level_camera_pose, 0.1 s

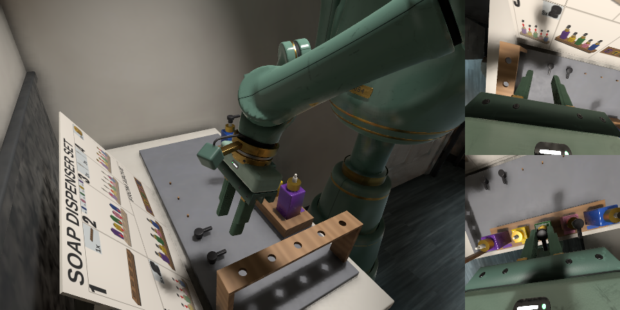R 82 326 587, -31 94 -16, -46 0 89, 20. L 11 331 316, -22 97 -13, -48 1 88, 38. Base. Camera 493, 2 54 84, 100 -4 0
R521582397469594484454500589020 L503583329478597487452501588038 B500500500

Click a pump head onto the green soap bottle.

R520583397470594485454500589000
